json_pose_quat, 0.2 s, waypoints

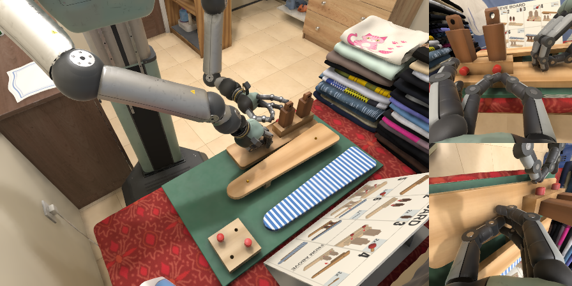R 394 318 45, -9 58 -81, -13 80 58, 0, tips 0 -1 141, 23 0 143, 0 11 148, -23 3 145. L 310 402 49, 97 25 0, 24 -95 -19, 0, tips 0 8 144, 23 -77 145, 0 -3 146, -23 -78 145. Camera 867 -22 730, -61 22 -76, 41 91 -6
{"right": {"position": [0.394, 0.318, 0.045], "rotation": [0.025, 0.074, -0.949, -0.306], "gripper": 0.000, "thumb": [0.000, -0.001, 0.141], "index": [0.023, 0.000, 0.143], "middle": [0.000, 0.011, 0.148], "ring": [-0.023, 0.003, 0.145]}, "left": {"position": [0.310, 0.402, 0.049], "rotation": [0.153, -0.707, -0.021, -0.690], "gripper": 0.000, "thumb": [0.000, 0.008, 0.144], "index": [0.023, -0.077, 0.145], "middle": [0.000, -0.003, 0.146], "ring": [-0.023, -0.078, 0.145]}}

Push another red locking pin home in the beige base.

{"right": {"position": [0.391, 0.317, 0.044], "rotation": [0.024, 0.074, -0.950, -0.302], "thumb": [0.000, -0.002, 0.142], "index": [0.023, 0.003, 0.145], "middle": [0.000, 0.002, 0.145]}, "left": {"position": [0.297, 0.400, 0.049], "thumb": [0.000, -0.012, 0.133], "index": [0.023, -0.078, 0.145], "middle": [0.000, 0.027, 0.126]}}
